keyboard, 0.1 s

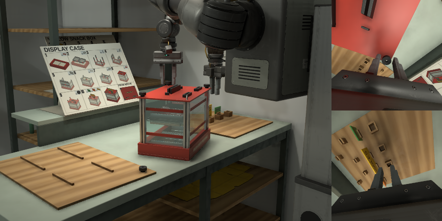R 226 307 1757, 0 100 0, 62 0 -78, 20. L 10 226 1539, 0 100 0, -98 0 22, 34. Base. Camera 454, 0 22 98, 100 0 0

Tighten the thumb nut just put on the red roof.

L> q12
